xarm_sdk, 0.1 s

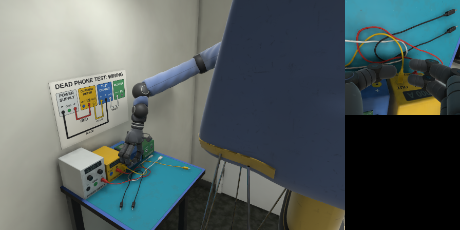R 595 3 68, -4 35 -94, -14 93 35, 20, tips 0 -22 159, 15 20 160, -15 21 160. Camera -67 614 660, 53 -77 -35, -82 -57 1
arm.set_servo_cartesian([595.4, 3.1, 68.4, 159.5, 0.6, -171.7])
arm.set_gripper_position(111)
arm.move_thumb(0.0, -22.0, 158.6)
arm.move_index(15.2, 20.4, 160.2)
arm.move_middle(-15.2, 20.5, 160.3)

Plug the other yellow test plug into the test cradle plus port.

arm.set_servo_cartesian([592.5, 1.8, 71.2, 160.1, 0.6, -165.7])
arm.set_gripper_position(110)
arm.move_thumb(0.0, -22.2, 158.6)
arm.move_index(15.2, 20.1, 160.2)
arm.move_middle(-15.2, 20.6, 160.2)
